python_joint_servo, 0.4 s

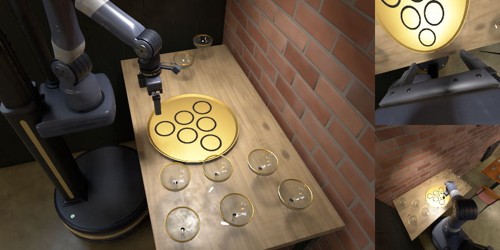R joints 38 15 105 0 60 -38, 327 -212 215, 0 -1 -100, 0 -100 1, 110. Torso joints 515. Base. Camera 243 -945 888, 18 65 -74, 96 -27 -1
arm.servo_j([0.668, 0.253, 1.832, -0.006, 1.054, -0.665])
arm.gripper.move(0.110)
torso.move(0.515)
base.move(0.000, 0.000, 0.000)

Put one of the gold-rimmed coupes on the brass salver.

arm.servo_j([0.378, 0.175, 1.962, 0.002, 1.014, -0.379])
